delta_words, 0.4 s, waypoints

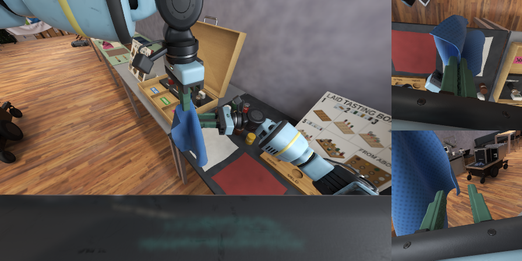R 14 354 364, -100 0 0, 0 0 100, 33. L -29 225 290, 0 100 0, -47 -1 88, 2. Base. Head 0 49. Camera 1438, 0 75 66, 100 0 0

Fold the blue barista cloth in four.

R left 34 up 2 away 2 ccw 1 tipleft 1 close 4 L tipaway 0 open 2 B500500500
